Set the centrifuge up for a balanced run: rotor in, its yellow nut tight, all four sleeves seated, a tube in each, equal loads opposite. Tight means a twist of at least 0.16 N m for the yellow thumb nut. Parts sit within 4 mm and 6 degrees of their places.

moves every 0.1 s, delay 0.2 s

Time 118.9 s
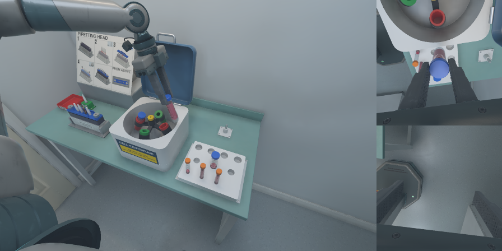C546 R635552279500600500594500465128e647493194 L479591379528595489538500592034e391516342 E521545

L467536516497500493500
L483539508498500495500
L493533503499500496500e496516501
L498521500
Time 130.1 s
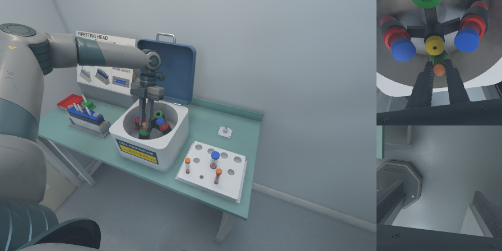C546 R635552279500600500594500465128e647493194 L454625378484591461593500462030e401537354 E521545

L501494501
L502486504
L507472509
L514455513
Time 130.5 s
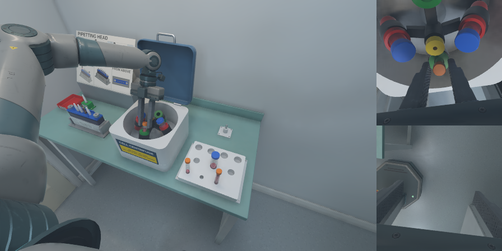C546 R635552279500600500594500465128e647493194 L454625378484590460593500462032e402537354 E521545

L528453505503500499500e518475503
L544465487507500497500e516476502
L558483467510500496500e513480501
L565495454511500496500e516485503
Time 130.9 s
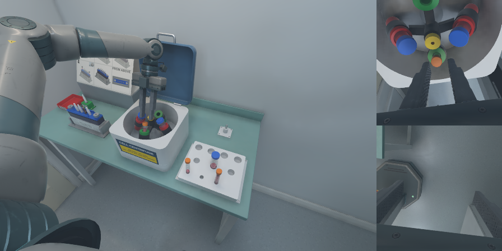C546 R635552279500600500594500465128e647493194 L458614381484590460593499462032e405532354 E521545

L568500449511500495500e522486505
L569502448511500495500
L569503448510500494500
L569503447510500494500
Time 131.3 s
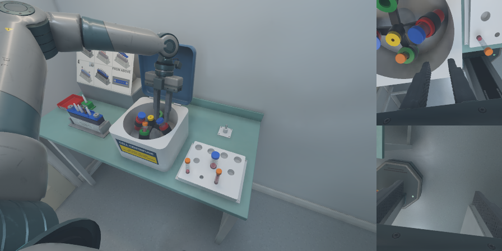C546 R635552279500600500594500465128e647493195 L480611368488596473592501462032e412525356 E521545

L569502447510500494500e551485508
L569502447511500495500
L569504448512499494503
L568507449513500493500
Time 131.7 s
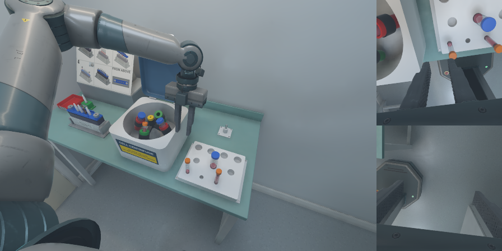C546 R635552279500600500594500465128e647493194 L499612354492598483592501462032e422522358 E521545

L562518453511500494500e571494502
L551533460507500495500e568508502
L535548471
L520558483
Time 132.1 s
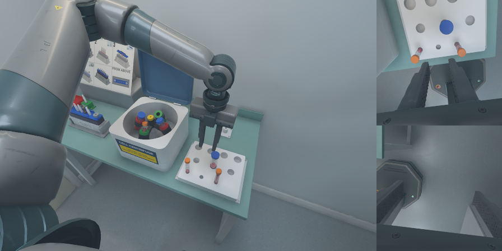C546 R635552279500600500594500465128e646493195 L520613339498600497593501462035e444516359 E521545

L508557492500500499500
L502550497
L499538498
L499528498
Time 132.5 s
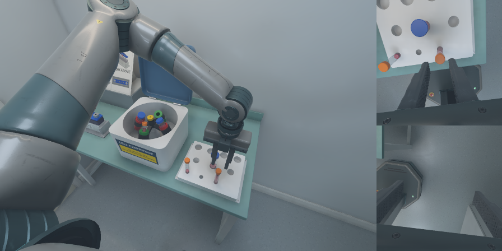C546 R635552279500600500594500465128e646493195 L529630331499600499593500462035e459525361 E521545

L499519498
hold
hold
hold
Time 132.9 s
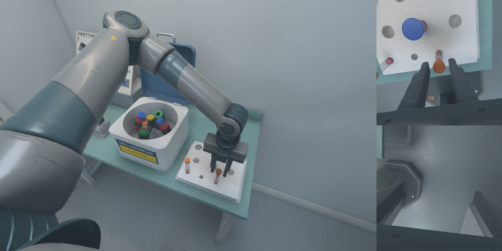C546 R635552279500600500594500465128e646493195 L530641331500600499593500462035e461533362 E521545

hold
hold
L499499499500500500481
hold
hold
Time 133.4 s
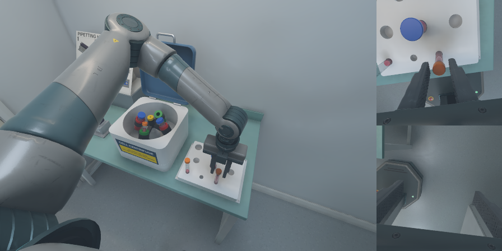C546 R635552279500600500594500465128e646493195 L530642331500600500593500462035e462534362 E521545

hold
L499494500e501495499
L499486500500500499493e498488498
L499472500500500499504
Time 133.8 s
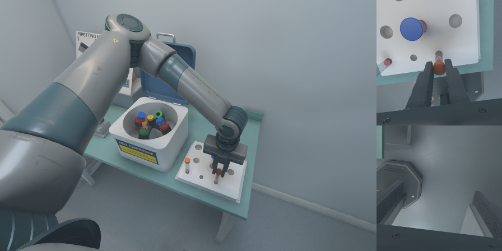C546 R635552279500600500594500465128e646493195 L530642331500600499593500462021e462534362 E521545

L498456500
L498440499
L498427499
L497418500e482449486
